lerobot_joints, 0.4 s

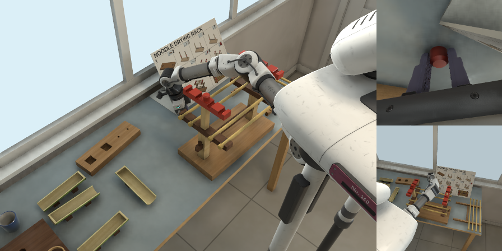R joints 10 97 -127 62 -70 81 -16, 822 97 17, -17 -29 -94, 87 -49 0, 25. Torso joints 681. Base. Camera -159 610 1100, 61 -32 -72, -47 -88 0
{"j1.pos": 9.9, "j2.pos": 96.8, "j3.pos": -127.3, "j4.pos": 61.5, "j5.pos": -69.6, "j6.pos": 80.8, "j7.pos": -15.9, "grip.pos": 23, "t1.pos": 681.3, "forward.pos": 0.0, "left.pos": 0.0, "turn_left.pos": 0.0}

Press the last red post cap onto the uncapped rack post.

{"j1.pos": 10.5, "j2.pos": 98.3, "j3.pos": -126.7, "j4.pos": 62.7, "j5.pos": -69.0, "j6.pos": 82.0, "j7.pos": -15.9, "grip.pos": 0, "t1.pos": 681.4, "forward.pos": 0.0, "left.pos": 0.0, "turn_left.pos": 0.0}
